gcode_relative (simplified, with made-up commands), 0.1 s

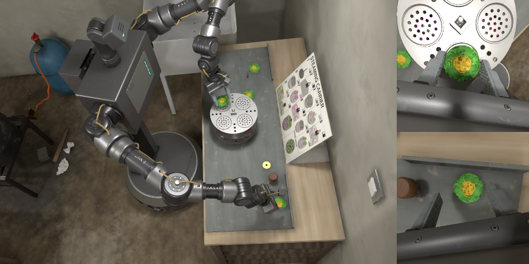R 758 -279 67, 42 29 -86, 56 -83 -1, 72. L 448 89 201, 26 -25 -93, -69 -73 0, 57. Camera 744 -729 1506, -24 43 -87, 96 26 -14

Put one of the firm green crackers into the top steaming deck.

T1 G91 G1 X1.7 Y-0.9 Z-2.6 A-0.3 B0.1 C-0.4 S71.8
T2 G91 G1 X0.0 Y0.1 Z0.0 A0.0 B0.0 C0.0 S51.0
